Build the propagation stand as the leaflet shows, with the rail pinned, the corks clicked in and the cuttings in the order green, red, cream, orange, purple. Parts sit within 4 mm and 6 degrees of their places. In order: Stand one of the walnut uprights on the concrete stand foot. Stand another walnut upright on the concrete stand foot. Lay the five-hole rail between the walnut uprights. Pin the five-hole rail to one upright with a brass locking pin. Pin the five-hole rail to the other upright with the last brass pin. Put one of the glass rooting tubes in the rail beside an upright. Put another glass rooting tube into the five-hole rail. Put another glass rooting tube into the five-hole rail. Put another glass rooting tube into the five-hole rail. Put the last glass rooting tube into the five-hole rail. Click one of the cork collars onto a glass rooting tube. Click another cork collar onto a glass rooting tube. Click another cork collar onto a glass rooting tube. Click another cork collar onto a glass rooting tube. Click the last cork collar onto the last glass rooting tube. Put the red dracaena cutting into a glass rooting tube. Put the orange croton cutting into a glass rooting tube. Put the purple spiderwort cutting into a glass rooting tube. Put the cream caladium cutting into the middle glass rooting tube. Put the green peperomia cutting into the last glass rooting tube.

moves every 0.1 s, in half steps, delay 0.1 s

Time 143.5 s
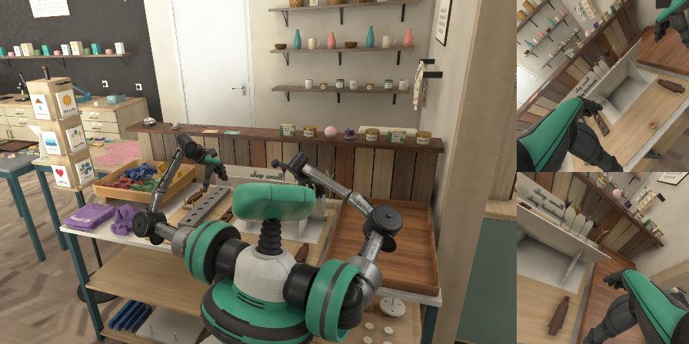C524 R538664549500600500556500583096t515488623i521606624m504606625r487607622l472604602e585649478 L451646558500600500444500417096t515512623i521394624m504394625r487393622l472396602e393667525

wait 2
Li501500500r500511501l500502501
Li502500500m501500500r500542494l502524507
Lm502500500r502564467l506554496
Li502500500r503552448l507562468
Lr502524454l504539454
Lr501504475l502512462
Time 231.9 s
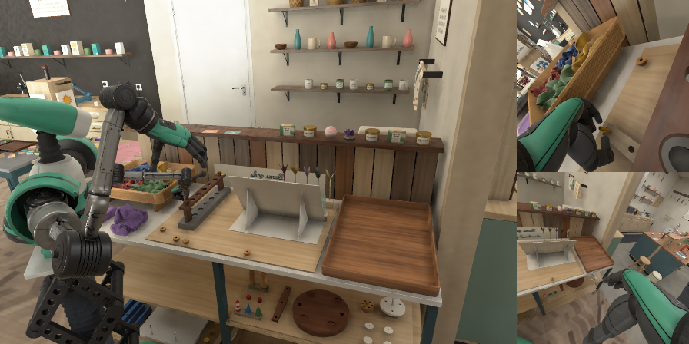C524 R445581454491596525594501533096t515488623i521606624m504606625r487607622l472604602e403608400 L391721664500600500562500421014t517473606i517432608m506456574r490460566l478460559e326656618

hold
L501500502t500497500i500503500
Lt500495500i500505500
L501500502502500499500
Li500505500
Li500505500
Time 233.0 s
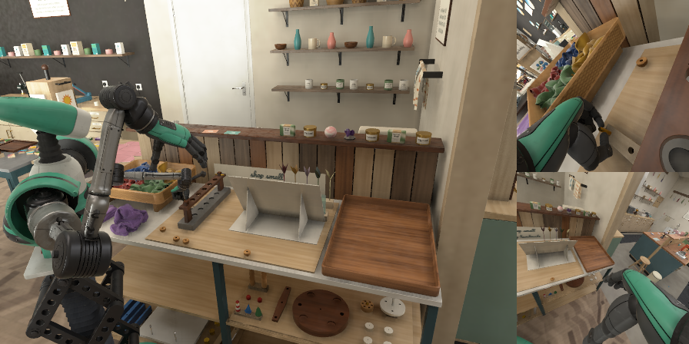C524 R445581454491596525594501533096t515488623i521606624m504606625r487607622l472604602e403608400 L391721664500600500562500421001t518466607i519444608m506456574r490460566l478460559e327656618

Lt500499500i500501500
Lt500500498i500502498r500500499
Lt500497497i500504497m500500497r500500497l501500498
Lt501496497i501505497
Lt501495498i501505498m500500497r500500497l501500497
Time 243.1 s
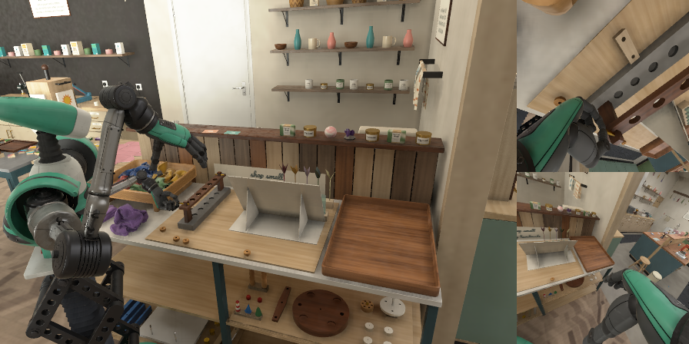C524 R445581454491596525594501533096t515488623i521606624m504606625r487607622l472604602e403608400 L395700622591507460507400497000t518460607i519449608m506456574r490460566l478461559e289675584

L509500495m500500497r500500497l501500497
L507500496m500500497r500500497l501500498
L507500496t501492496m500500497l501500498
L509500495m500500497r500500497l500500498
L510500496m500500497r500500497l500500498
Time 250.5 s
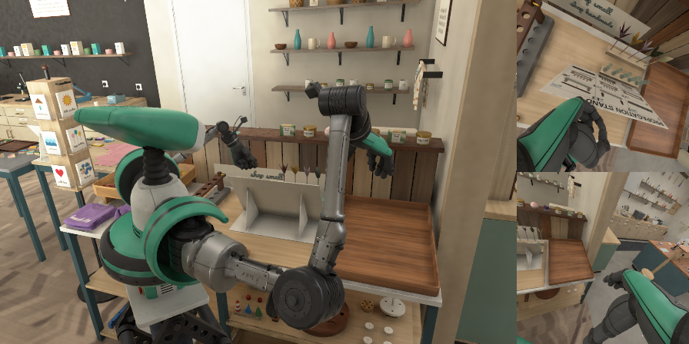C524 R548582424486596523587501549096t515488623i521606624m504606625r487607622l472604602e515608365 L492646595569548446509420440000t517460606i519450607m507455563r490457556l478458551e390640574

B512493503
B520489505
B527485506
B532482507
B536480509
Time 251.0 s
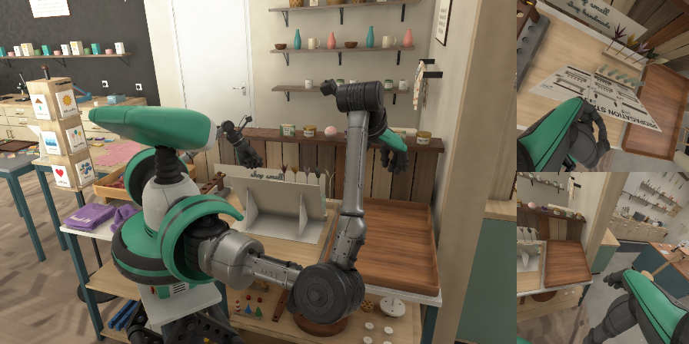C524 R558581426487597522587500550096t515488623i521606624m504606625r487607622l472604602e525608366 L499646597570548447509420441000t517460606i519450607m507455563r490457556l478458551e398640573

B537479509
B535480508
B532482508
B528485507
B522488505
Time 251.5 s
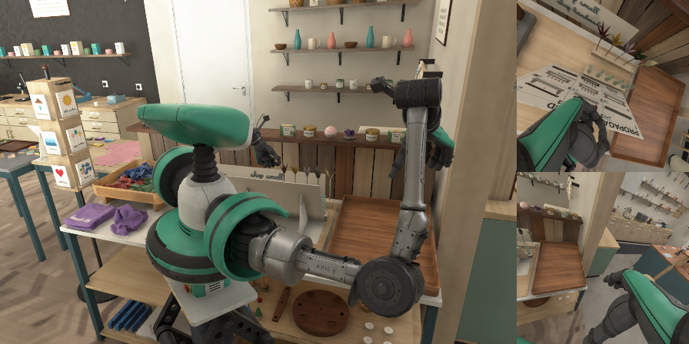C524 R584581431485596522585501553096t515488623i521606624m504606625r487607622l472604602e554608370 L519646599571548449512420441000t517460606i519450607m507455563r490457556l478458551e419640572

B514492503
hold
hold
hold
hold
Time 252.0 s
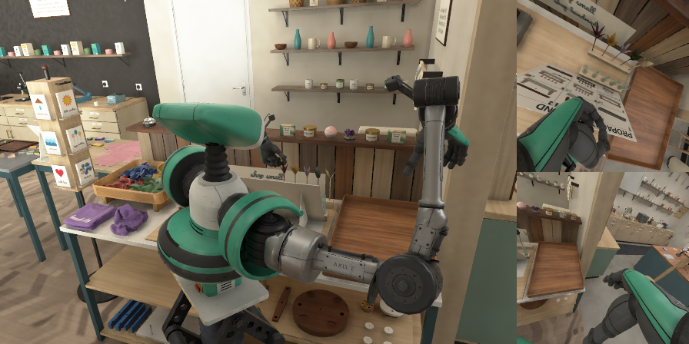C524 R587581432485597522585501553096t515488623i521606624m504606625r487607622l472604602e558608370 L521646599572548449512420441000t517460606i519450607m507455563r490457556l478458551e422640572

hold
hold
hold
hold
hold
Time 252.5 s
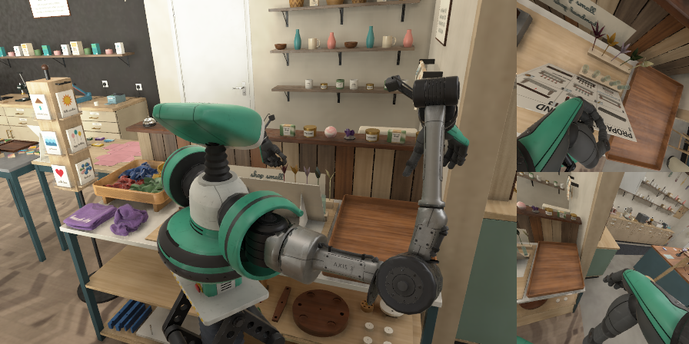C524 R588581432485596522585501553096t515488623i521606624m504606625r487607622l472604602e558608370 L522646599572548449512420441000t517460606i519450607m507455563r490457556l478458551e422640572

hold
E503501
E522504
E551509
E580514
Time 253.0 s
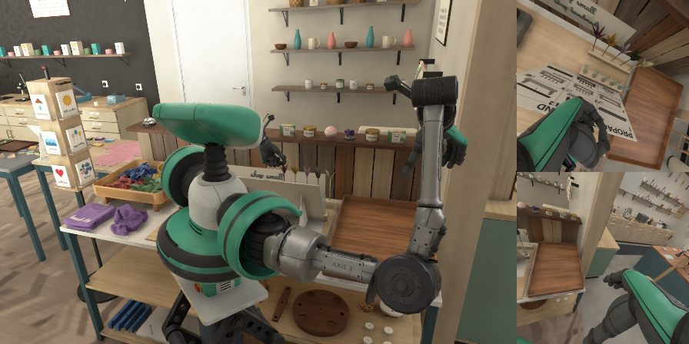C524 R587581432485596522585501553096t515488623i521606624m504606625r487607622l472604602e558608370 L522646599572548449512420441000t517460606i519450607m507455563r490457556l478458551e422640572

E594516
E586515
E558510
hold
hold
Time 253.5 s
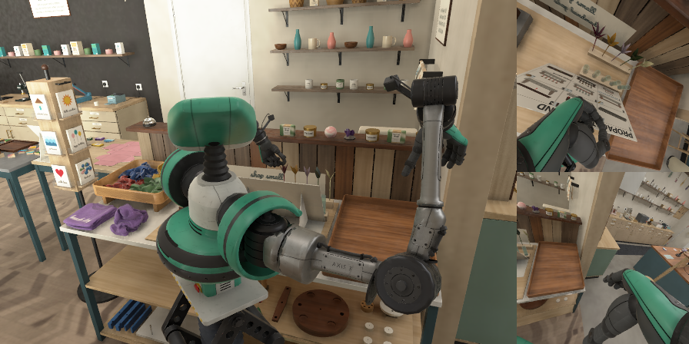C524 R587581432485596522585501553096t515488623i521606624m504606625r487607622l472604602e558608370 L522646599572548449512420441000t517460606i519450607m507455563r490457556l478458551e422640572

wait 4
Li501506496
Lt501495500i500502503m500501503
Lt501508512i497485515m499503519r500501501
Lt499530518i500463519m498482550r500502503l501501502
Lt497544515i504455513m498452558r500502507l501501503
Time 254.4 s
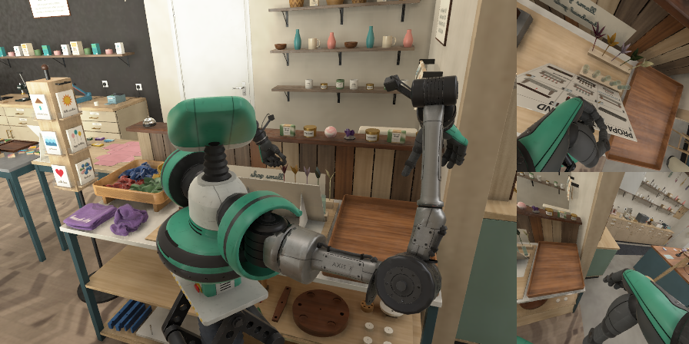C524 R587581432485596522585501553096t515488623i521606624m504606625r487607622l472604602e558608370 L522646599572548449512420441000t518463613i518442618m506459574r490457556l478458551e422640572

Lt497539506i505462502m500437541r500502508l501503506
Lt500524500i505481498l501502506
Lt500512498i502492498r500500504
Lt500507498i502496499m501492499r500500502l500500503
Lt499504499i501496499m501497500
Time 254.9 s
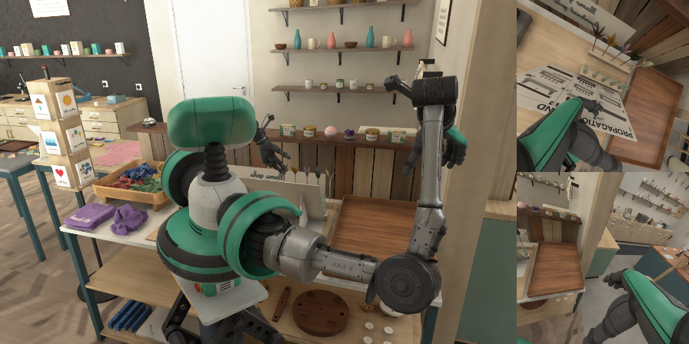C524 R587581432485596522585501553096t515488623i521606624m504606625r487607622l472604602e558608370 L522646599572548449512420441096t516509624i523397625m506396625r490460565l479461558e422640572

hold
Li500499500
hold
L502500500502502500500t500491502i500504502m500504500
L506502503508506503500t500488501i500509501m500509500
L515508508513512506500t500489501i500512501m500512500
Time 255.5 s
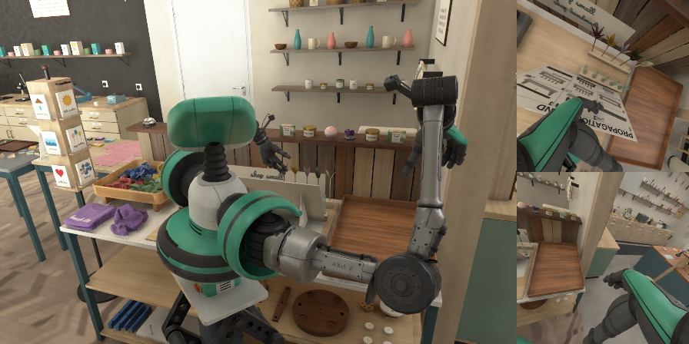C524 R587581432485596522585501553096t515488623i521606624m504606625r487607622l472604602e558608370 L522646600570550449511422439093t515505625i524398626m506398625r490460566l479461559e423640572

L528514515521520507500t500489500i500510500m500512500
L541522521527526510500t500488500i500510500m500512500
L554532527532532513500t500488500i500511500m500512500
L564538531538536514500t500488500i500511500m500512500
L570540530540536515500t500489500i500510500m500512500
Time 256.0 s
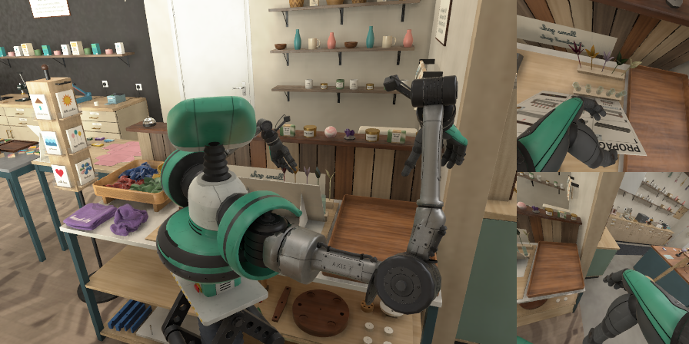C524 R587581432485597522585501553096t515488623i521606624m504606625r487607622l472604602e558608370 L532653605553567448502438422060t515490624i524415626m506415625r490460566l479461559e434639575

L570542530540536515500t500501500i500502500m500501500
L568544529542538515500t500497499i500502499m500502499r500500499l500500499
L567546527542538515500t500499500i500503500m500504500r500499500l501500500
L569550527542536515500t500496500i500505500m500505500r500500501l500500501
L568554529542536515500t500497500i500505500m500504500r500500501l500500501
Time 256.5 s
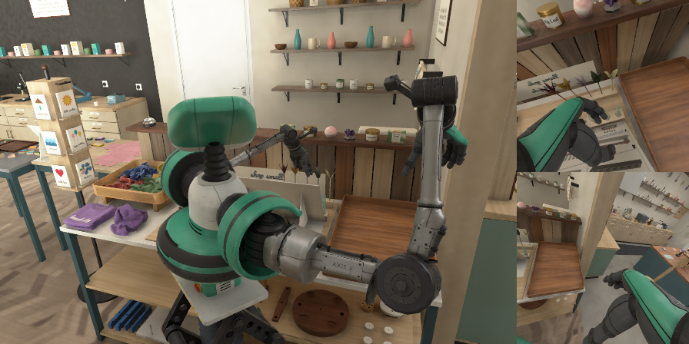C524 R587581432485597522585501553096t515488623i521606624m504606625r487607622l472604602e558608370 L551667615521592466474472408044t515483624i524423626m506425625r490459566l479461559e459638573

L565562527540536515500t500496500i500502500r500500499
L559568524538534514500t500501500i500501500r500500499
L549570520535530512500t500499500i500501500m500501500
L538568514529526509500m500500501
L523562510521518505500t500499500
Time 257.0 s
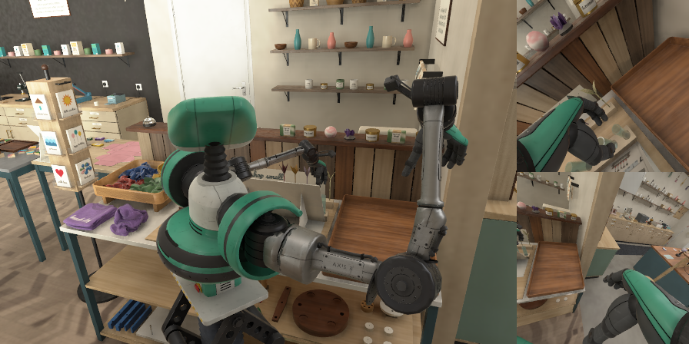C524 R587581432485597522585501553096t515488623i521606624m504606625r487607622l472604602e558608370 L565685622502600494448495414040t515481624i524426625m506426625r490460566l479461560e474638566

L511550506514512502500
L504530503508506501500m500500499
hold
hold
hold
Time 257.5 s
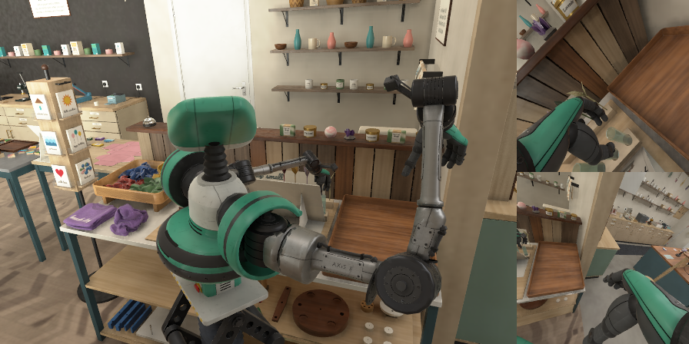C524 R587581432485596522585501553096t515488623i521606624m504606625r487607622l472604602e558608370 L566692624500600500444500417039t515480624i524426625m506426625r490460566l479461560e476640565

L500512500
L502524502
L502530502498498500500
L502528502
L502524500
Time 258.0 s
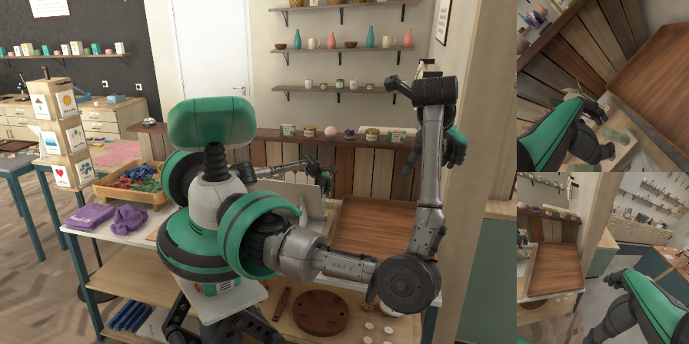C524 R587581432485596522585501553096t515488623i521606624m504606625r487607622l472604602e558608370 L567697624500600499445499417039t515480624i524426625m506426625r490460566l479461560e478640563

L500520500
hold
L498504500
L500500500
hold
